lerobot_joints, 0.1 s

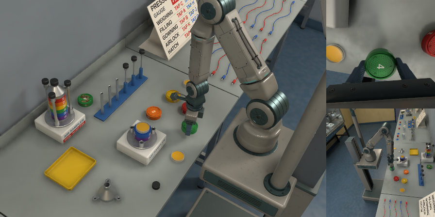R joints 9 40 2 145 13 -5 -39, 336 -36 57, 0 0 -100, 31 -95 0, 69. Torso joints 613. Base. Camera -51 996 1249, 32 -63 -71, -85 -52 8
{"j1.pos": 9.2, "j2.pos": 39.6, "j3.pos": 1.8, "j4.pos": 145.4, "j5.pos": 13.1, "j6.pos": -5.2, "j7.pos": -38.9, "grip.pos": 63, "t1.pos": 612.9, "forward.pos": 0.0, "left.pos": 0.0, "turn_left.pos": 0.0}

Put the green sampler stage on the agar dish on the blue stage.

{"j1.pos": 5.2, "j2.pos": 32.7, "j3.pos": -1.2, "j4.pos": 144.8, "j5.pos": 15.2, "j6.pos": 2.5, "j7.pos": -36.9, "grip.pos": 53, "t1.pos": 612.9, "forward.pos": 0.0, "left.pos": 0.0, "turn_left.pos": 0.0}
